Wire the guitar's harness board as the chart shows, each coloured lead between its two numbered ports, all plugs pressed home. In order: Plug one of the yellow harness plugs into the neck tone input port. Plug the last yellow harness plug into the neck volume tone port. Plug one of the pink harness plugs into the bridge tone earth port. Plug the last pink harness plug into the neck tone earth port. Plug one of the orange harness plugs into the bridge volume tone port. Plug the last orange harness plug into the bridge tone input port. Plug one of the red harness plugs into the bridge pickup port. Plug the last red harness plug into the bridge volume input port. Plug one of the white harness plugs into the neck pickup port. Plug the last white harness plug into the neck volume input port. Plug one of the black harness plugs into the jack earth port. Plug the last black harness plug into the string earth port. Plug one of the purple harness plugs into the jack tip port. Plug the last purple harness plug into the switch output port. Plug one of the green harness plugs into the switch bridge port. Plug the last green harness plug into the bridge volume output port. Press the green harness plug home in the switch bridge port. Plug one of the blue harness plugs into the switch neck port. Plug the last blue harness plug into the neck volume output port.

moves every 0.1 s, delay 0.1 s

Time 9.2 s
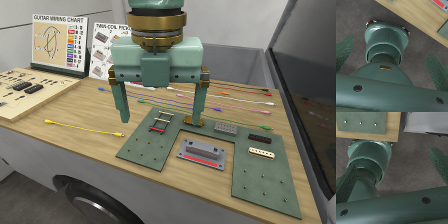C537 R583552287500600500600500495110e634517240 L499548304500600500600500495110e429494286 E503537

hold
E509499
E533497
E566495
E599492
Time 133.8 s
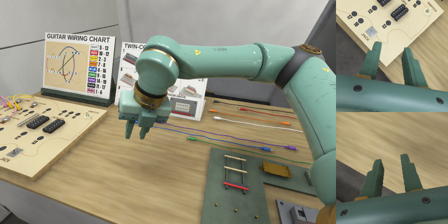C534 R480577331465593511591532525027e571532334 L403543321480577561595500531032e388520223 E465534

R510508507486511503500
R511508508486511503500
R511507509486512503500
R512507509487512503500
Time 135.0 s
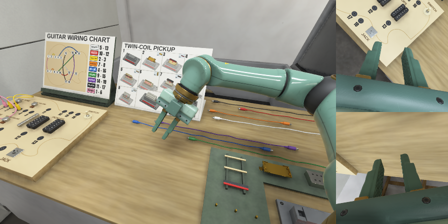C534 R496586344447583480579539453027e592545327 L403543321480577561595500531032e388520223 E465534

R518503514489514504500
R519503514489514504500
R520503516490515503500
R522503516490515503500
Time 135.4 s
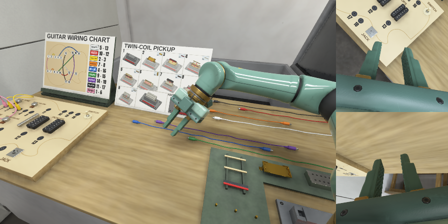C534 R504588350438576479565534432027e599547323 L403543321480577561595500531032e388520223 E465534

R523503516491515504500
R524502517491515504500
R525501518492515504500
R527501518492516503500
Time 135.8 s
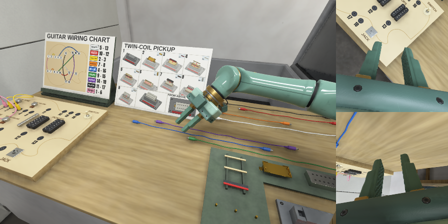C534 R514589358430569484545526415027e605548318 L403543321480577561595500531032e388520223 E465534

R529501518492516503500
R531500518493516504500
R532499518493516504500
R533498518494517503500
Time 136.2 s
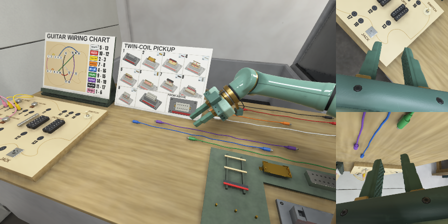C534 R526590366423564493522517404027e611547312 L403543321480577561595500531032e388520223 E465534

R534498519494517503500
R536497518495517503500
R538495518495517503500
R538494518496517503500
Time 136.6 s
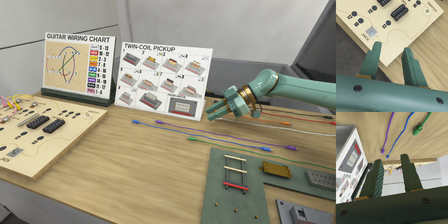C534 R541589374421560508497508400027e617545306 L403543321480577561595500531032e388520223 E465534

R534495519497515502500e507500491
R528497521497513502500
R519499523498511502500
R511501524499508501500
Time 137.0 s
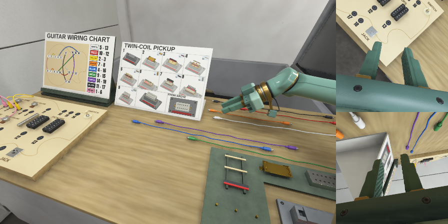C534 R556587382422558522474502403027e619544302 L404543321480577561595500531032e388519223 E465534

R501505526499504500500
R495507528500502500500
R491509529
R491508528
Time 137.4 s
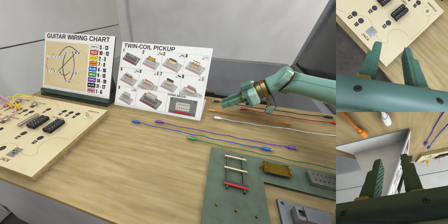C534 R558588394423557527467500406027e614546309 L404543321480577561595500531032e388519223 E465534

R492507524e477505523
R493505519
R495503513
R497503508
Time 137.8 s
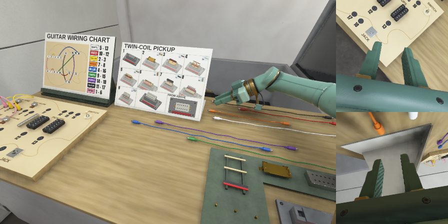C534 R554592405423557527467500406027e604549318 L403543321480577561595500531032e388520223 E465534

hold
hold
R500499499
hold
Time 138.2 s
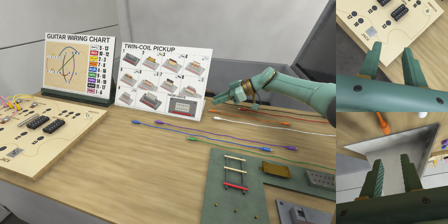C534 R553593407423557528467500406027e602550320 L403543321480577561595500531032e388520223 E465534

hold
R501501500
R501503499
R500506499
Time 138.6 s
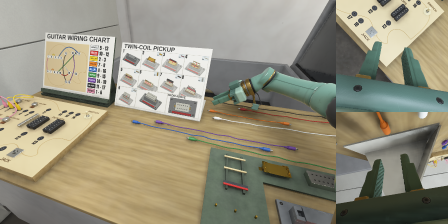C534 R553594407423557528466500406027e602550320 L403543321480577561595500531032e388520223 E465534

R500508499499500500503
R500511500
R500513499500499500495
R500515499
